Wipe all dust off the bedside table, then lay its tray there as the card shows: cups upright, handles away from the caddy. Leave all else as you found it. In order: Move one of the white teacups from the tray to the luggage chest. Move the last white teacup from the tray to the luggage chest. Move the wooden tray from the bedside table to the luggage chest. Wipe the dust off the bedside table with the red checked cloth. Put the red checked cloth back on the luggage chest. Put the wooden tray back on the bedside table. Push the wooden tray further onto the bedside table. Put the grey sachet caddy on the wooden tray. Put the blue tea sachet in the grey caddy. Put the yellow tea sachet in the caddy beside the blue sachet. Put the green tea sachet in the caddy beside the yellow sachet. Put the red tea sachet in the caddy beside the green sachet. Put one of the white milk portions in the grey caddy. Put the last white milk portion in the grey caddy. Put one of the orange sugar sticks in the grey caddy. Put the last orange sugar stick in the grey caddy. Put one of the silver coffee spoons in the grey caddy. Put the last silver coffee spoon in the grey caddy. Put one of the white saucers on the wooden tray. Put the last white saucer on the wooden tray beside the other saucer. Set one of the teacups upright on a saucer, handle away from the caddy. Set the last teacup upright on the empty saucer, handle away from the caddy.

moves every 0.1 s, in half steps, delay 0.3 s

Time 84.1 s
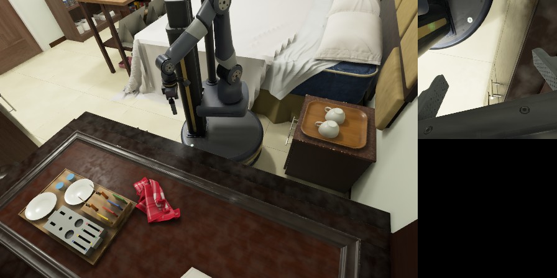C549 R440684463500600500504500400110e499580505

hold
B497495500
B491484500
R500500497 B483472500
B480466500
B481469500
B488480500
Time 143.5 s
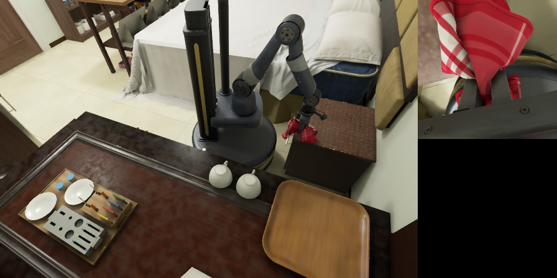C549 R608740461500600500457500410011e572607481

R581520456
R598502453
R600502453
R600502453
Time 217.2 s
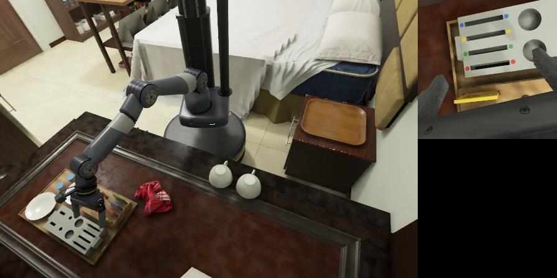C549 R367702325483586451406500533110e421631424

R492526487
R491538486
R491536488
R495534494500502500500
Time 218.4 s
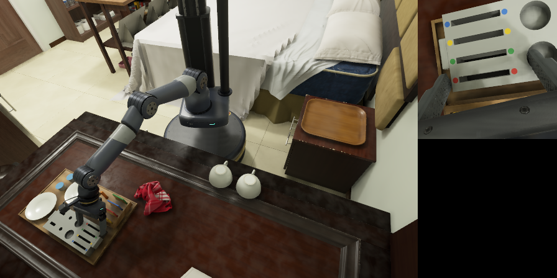C549 R365714322482586452406500535097e418643420

R500498500500498500490
hold
R500496500
R500482500
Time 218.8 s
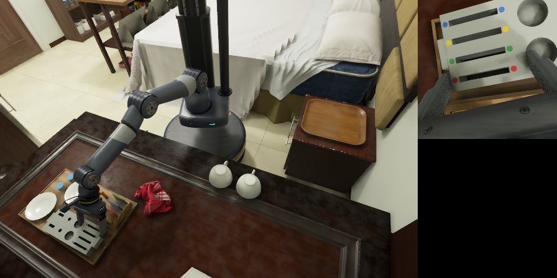C549 R365714322482586452406500535095e419643420

R500464500497498500500
R499440502495500504500
R500426503494500505500
R501412506491500506500
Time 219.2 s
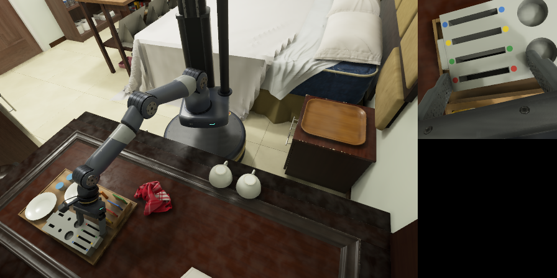C549 R365712322483586453406501535095e418643420

R503402510487500508500
R505400516486500509500
R509410524488500509500
R515424546494500505500
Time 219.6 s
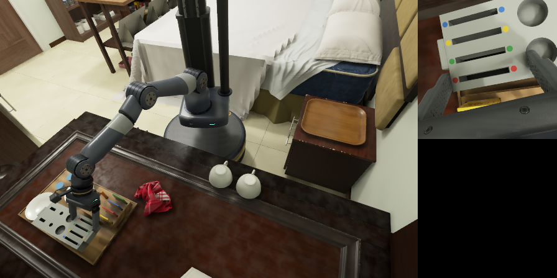C549 R366693323481582446406501535095e421629425

R523438570496500502500
R525454576
R526464569
R520476553
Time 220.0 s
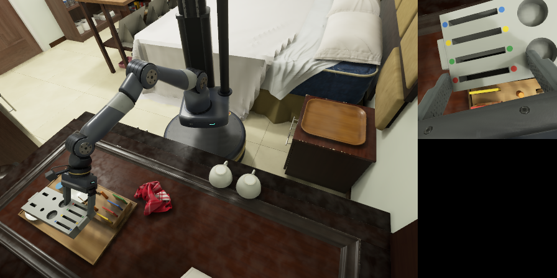C549 R368679330479578442406500535095e424615432

R515482536500500503500
R508490519
R502494507
hold
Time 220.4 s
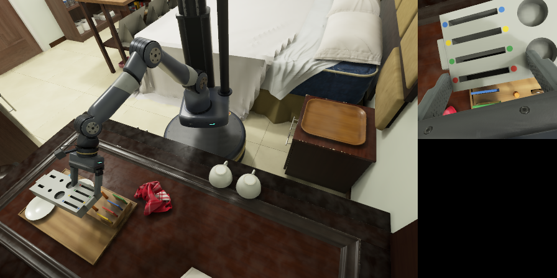C549 R373673343479578441406500535095e430601444

hold
B500501499
B501508499
B503522500
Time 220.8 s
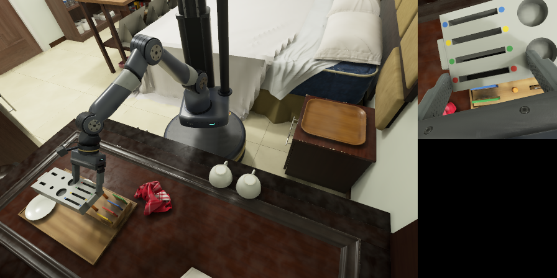C549 R373672345479578441406500535095e431599446

B506538500
B508548500
B508554499
B508554499
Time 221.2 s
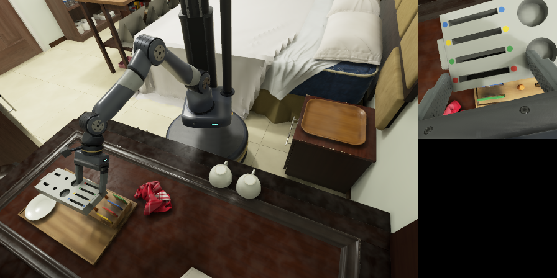C549 R379672344479578441406500535095e435599445

B507549500
B506539500
B504526500
hold
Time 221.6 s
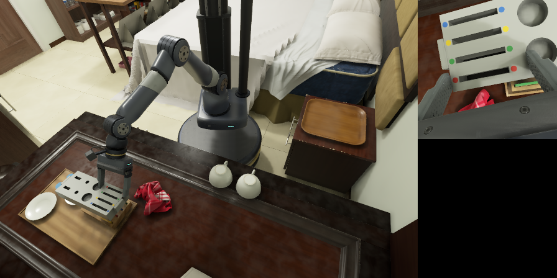C549 R401672338478578441406500535095e457599440

hold
hold
hold
R503496502
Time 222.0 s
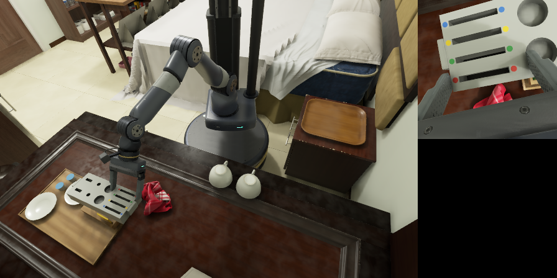C549 R410672336478578441406500535095e468599437

R520496507499498502500
R540496510500494503500
R566496512500492503500
R588498516502488501500
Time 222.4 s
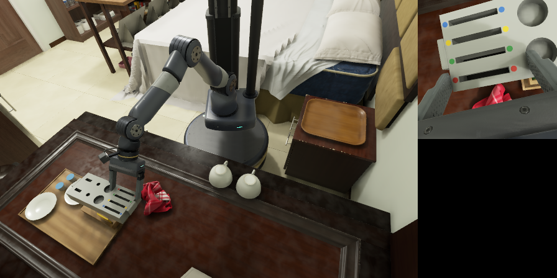C549 R411672337478578441406500535095e468599437

R603500522502486501500
R609502524502484501500
R609504524500484500500
R611504525500484500500
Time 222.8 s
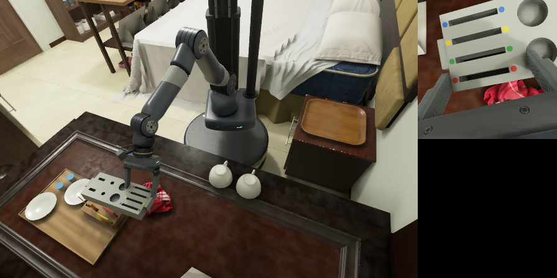C549 R426672340483578441404500528095e474594441

R611502528502484501500
R608500529502484501500
R610504530502484501500
R609508531502484501500
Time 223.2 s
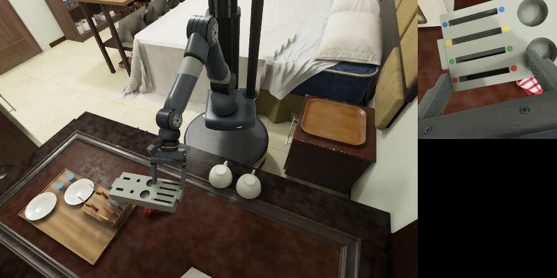C549 R453674346491579440401500515095e486586449

R608508533502484501500
R606508535500484500500
R608510536500484500500
R604512538502484501500
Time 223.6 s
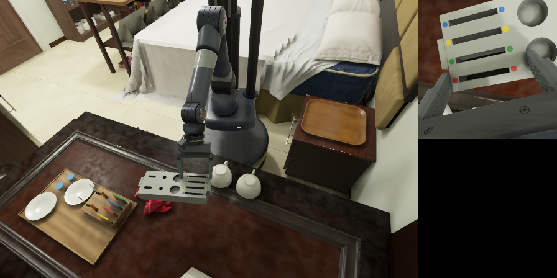C549 R477676353498580440400500503095e494582456

R603508540502484501500
R604506541502484501500
R602506541499484502500
R603510542500484500500
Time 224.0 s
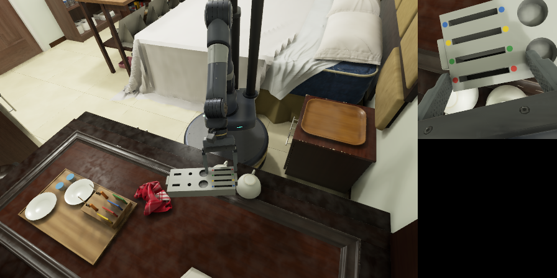C549 R497678360504581441400500493095e499580461

R603510542502484501500
R603512542502484501500
R600514547500484500500
R599516552500484500500
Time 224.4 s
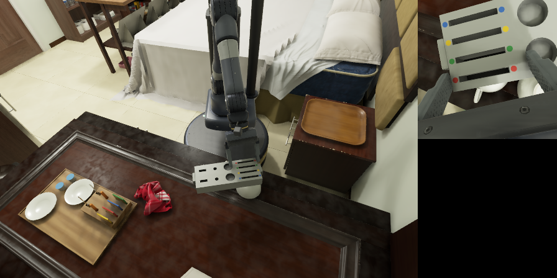C549 R520681369511582443402500481095e504579467

R600514553500484500500
R600514553502482501500
R598516553500482503500
R599518554499484502500
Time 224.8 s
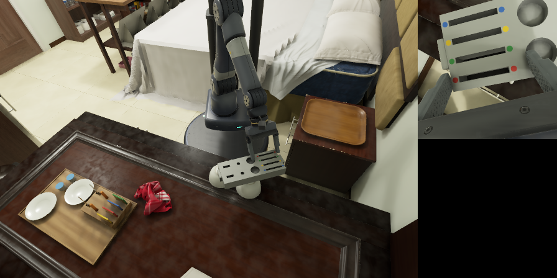C549 R542684380517582446405500470095e508578469

R601518558500484500500
R597518560502484501500
R593520560502484501500
R591522558500484500500
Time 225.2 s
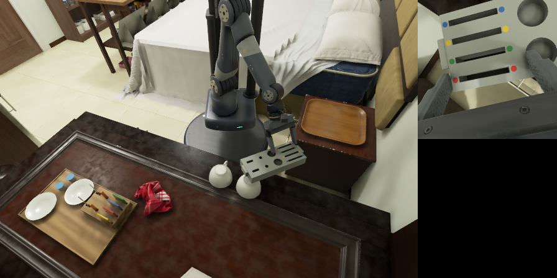C549 R566689394524583449410500457095e515579469

R588522559500484500500
R592520561499484502500
R589518562500484503500
R589520564502484501500
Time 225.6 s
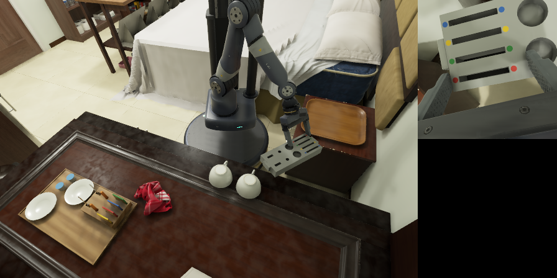C549 R584694406529583453415501448095e522581469

R588520566500484500500
R588518569499484502500
R590518570499484502500
R587520570500484500500
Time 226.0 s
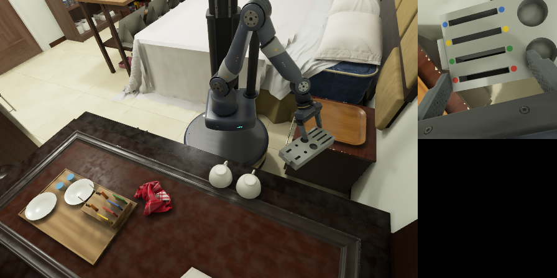C549 R603699420534584458421501438095e533584469

R584522571500484500500
R584522571500484500500
R582522574499484502500
R578522576499484502500
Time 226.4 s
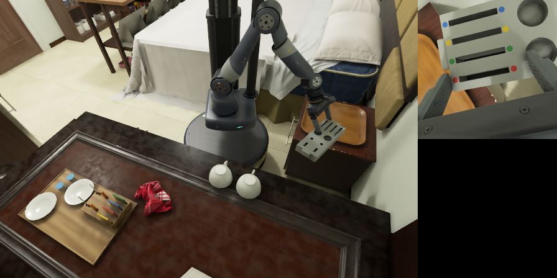C549 R622704436538585463429501429095e545589472

R575522576500484500500
R575522576500484500500
R576526575499484502500
R575528576499484502500
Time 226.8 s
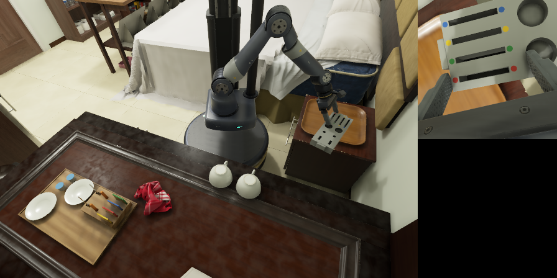C549 R640709452541586468438501421095e557596478

R576528579500486500500
R577526580500486500500
R576526579499484502500
R572526581500484500500
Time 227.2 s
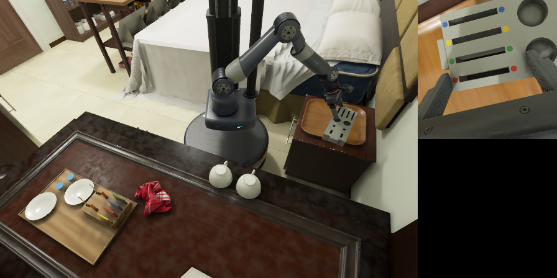C549 R659717472544586475449501414095e571608486

R569528582498486499500
R566532579498486499500
R552544564500488500500
R535556544500492500500
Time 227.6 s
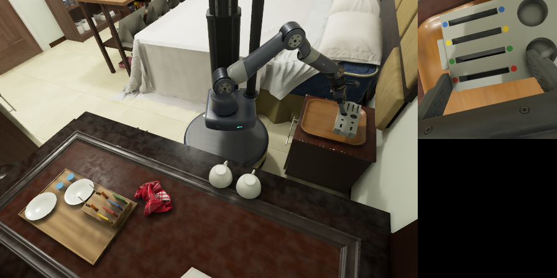C549 R673722487545587480457501410095e578618492

R519562522498496499500
R507558508
R501546498
R497532498
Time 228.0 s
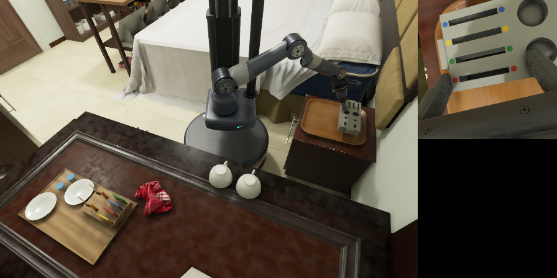C549 R683736501546587484465501406095e586637499

R497514498
hold
R498502499
hold
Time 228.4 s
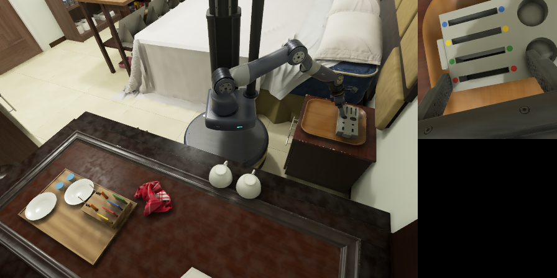C549 R683743500546587482465500406095e588642500

R498504499501500498515
R498502499
R498500499
hold
R498494499
R498480499
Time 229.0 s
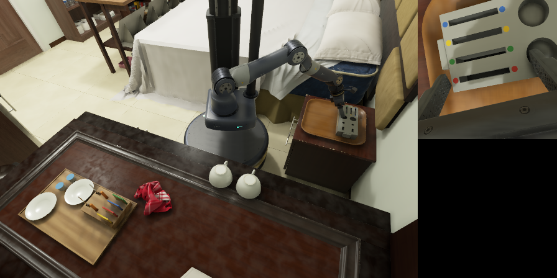C549 R683743501547587482465500406107e588642500

R498462496
R486444485501502498500
R470436470500506500500
R445440446500510500500
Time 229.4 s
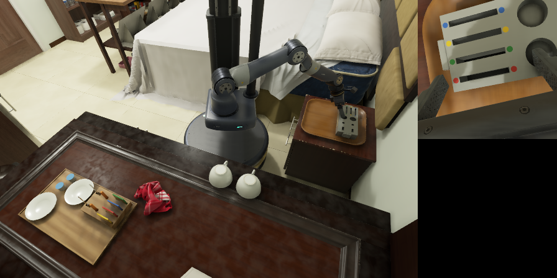C549 R683741500547587483465500406110e587639500

R425450426500514500500
R416454415500516500500
R412454411500518500500
R410456410500518500500
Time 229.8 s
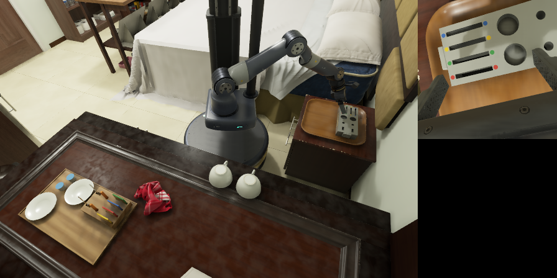C549 R677730494547586481461501408110e583627497

R407456410498518499500
R406458412497518500500
R406462415499518502500
R402464414500518500500
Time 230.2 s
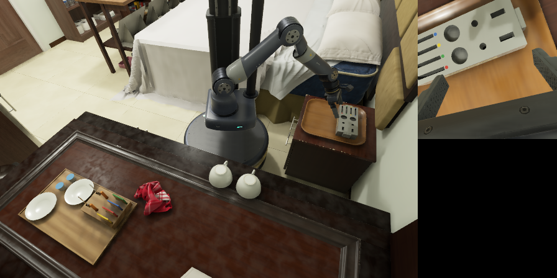C549 R658720475545586476450501413110e572610488

R399464414498520499500
R400464417497520500500
R395466416499520502500
R393468420500518500500
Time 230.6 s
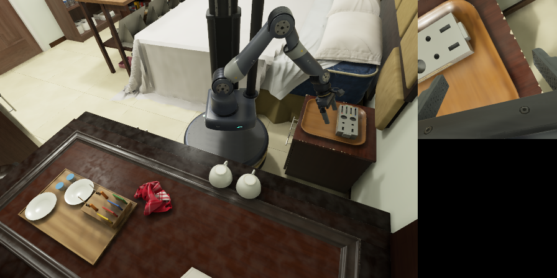C549 R635711454541586469438501422110e555595478

R392468421498518499500
R389470425497520500500
R391474426499520502466
R391478426499520502500
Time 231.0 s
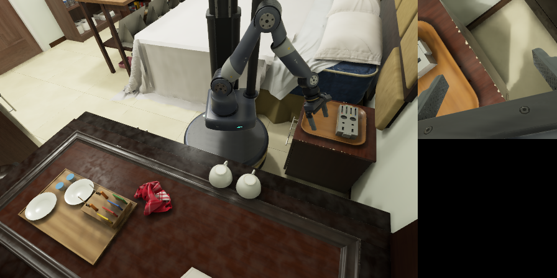C549 R616705438537585464429501430110e544588474

R390480427497520500500
R387480428497520500500
R386480429500518500500
R383480430499520502500
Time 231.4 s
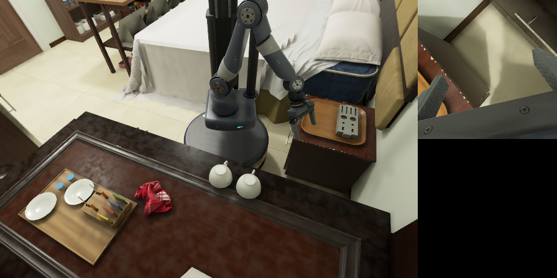C549 R592699422532585458419501441110e529582471

R382480431497520500500
R380484430497520500500
R378486429499520502500
R378488433499520502500
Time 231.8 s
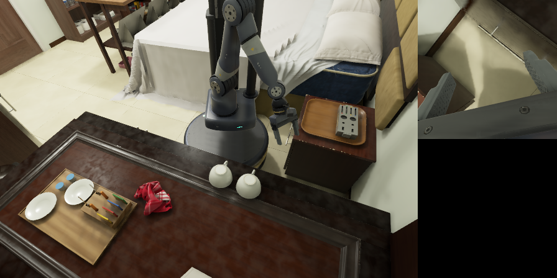C549 R568695407526585454412501453085e516579471

R377490438497520500500
R376492442497520500500
R373494443499520502500
R375494444499520502500
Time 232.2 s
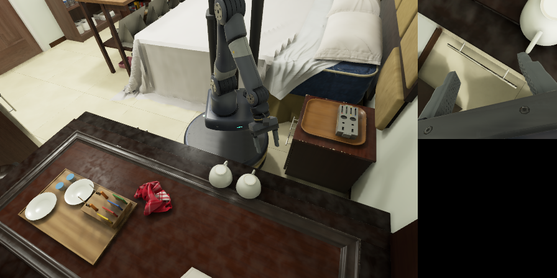C549 R542693392519584450406501466076e509578471

R374494445499520502500
R368496446499520502500
R367496448499520502500
R367498451499520502500
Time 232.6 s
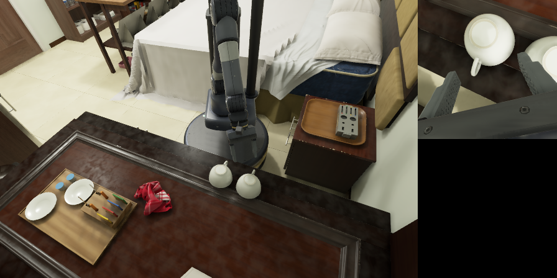C549 R516691380512584447402501480076e504579467

R366500455497520500500
R367500458497520500500
R372500461499518502500
R372500461499518502500
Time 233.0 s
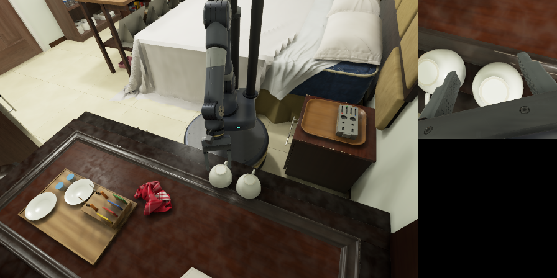C549 R488691369504584445400501494076e497581459

R369502465499520502500
R368500469499520502500
R369498472499520502500
R366502472499520502500
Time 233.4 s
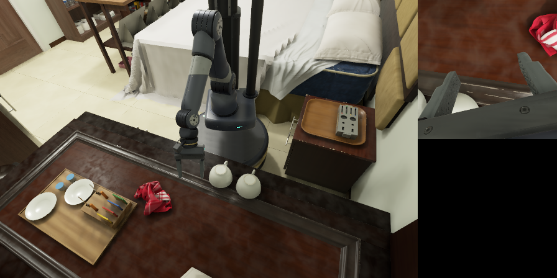C549 R457691360495583444400501510076e484587449

R367504471499518502500
R366504472499518502500
R366504475499518502500
R370504480497518500500
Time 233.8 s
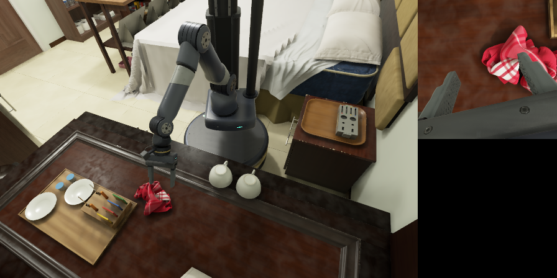C549 R429691353487583446403500524076e472594442

R372504484497518500500
R396514489499516502500
R423524492499512502500
R459530494
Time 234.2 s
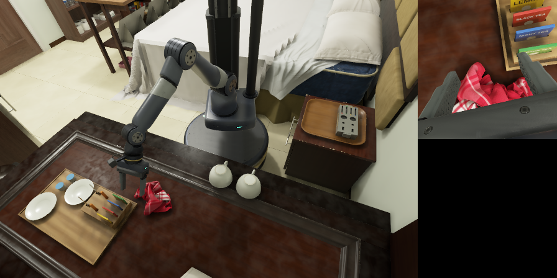C549 R400692348480582447407501537076e458606436

R487530498499502502500
R500518500
hold
hold
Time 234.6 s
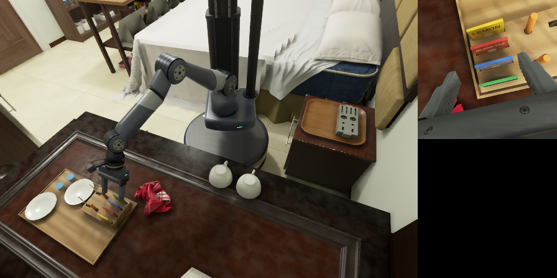C549 R386698346476582448410501543076e452614432

hold
hold
hold
R503498500
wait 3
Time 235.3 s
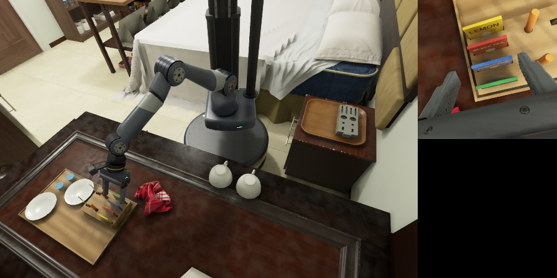C549 R386700346475582448410500543076e452614432

R494506495
R486516489
R487528490500502500500
R492534494
R495532496
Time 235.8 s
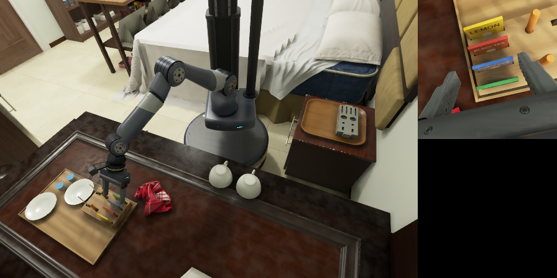C549 R385701345476582448410500543076e450617431

R498526499
R500514500
R502506501499500502480
hold
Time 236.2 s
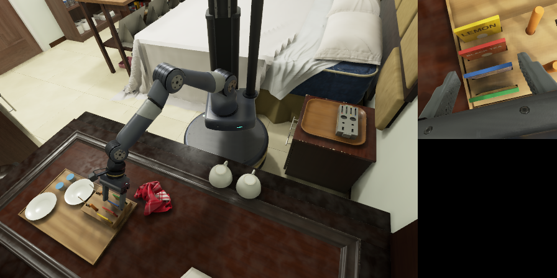C549 R383707344475582449410500544076e449620429

R502500501
hold
hold
hold
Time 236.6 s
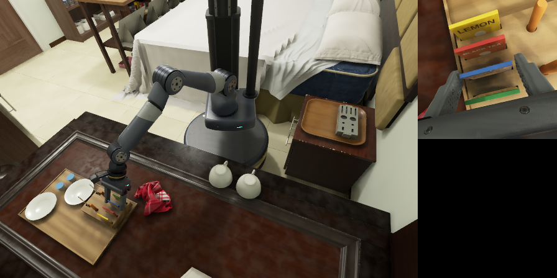C549 R383710344475582448410500544063e448621429

R500498503501500498496
R500484503
R500468500500500500500
R500452500
R500446503
R501450506
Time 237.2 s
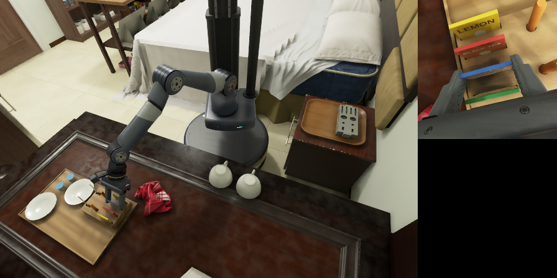C549 R383709344475582449410500544059e448621429

R502462507
R502480504
hold
hold
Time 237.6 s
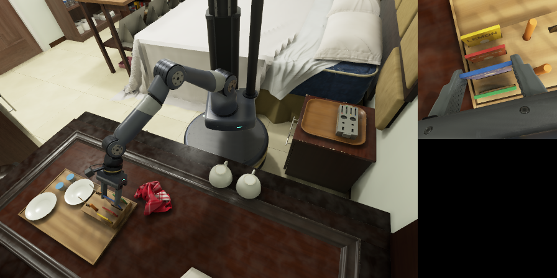C549 R383699344475582448410500544059e450616431

R502498501
R503496502
R516486505500498500500
R534474505500496500500
R554458508500494500500
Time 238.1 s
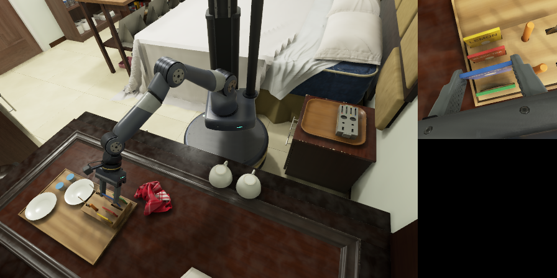C549 R383696344475582448410500544059e451615432

R573446510500490500500
R592434511500488500500
R604428511500486500500
R612424514500486500500
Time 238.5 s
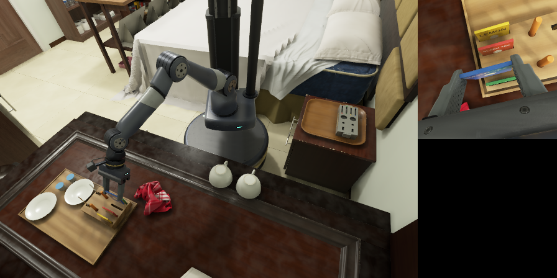C549 R390692346476582448409500541059e455609434

R612428517501486498500
R614430518501484498500
R614432518501484498500
R616434519501484498500
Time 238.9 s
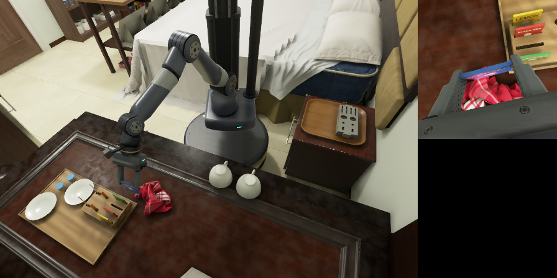C549 R412677348481582445405499533059e469595442

R619436521500484500500
R624436525500484500500
R622440527501484498500
R623444529501482498500
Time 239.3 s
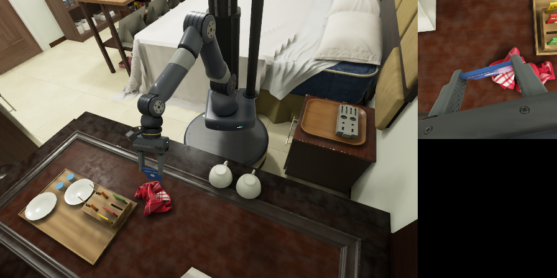C549 R436662352487582444402500522059e483585454

R623448532501482498500
R626454535501482498500
R625460536501482498500
R626460542500482500500
